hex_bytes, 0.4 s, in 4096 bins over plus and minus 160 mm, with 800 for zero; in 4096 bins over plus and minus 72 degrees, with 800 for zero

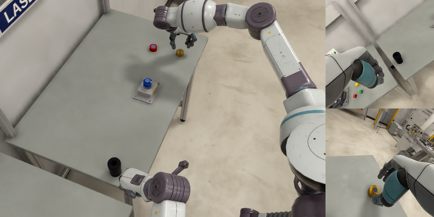R 143 1175 1236, 1 100 1, 94 -1 33, 55, tips 22 20 153, 30 96 154, 5 96 154. L -44 1019 376, -1 100 1, 89 1 -46, 0, tips 21 -51 153, 30 -66 154, 6 -64 154. Camera 1243, 3 82 57, 100 -4 0

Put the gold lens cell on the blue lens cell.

7DF7FE9318067ED80093B7FC8228007F78078007FD7F78018007FF800800800800FFF800800800800800800800800800
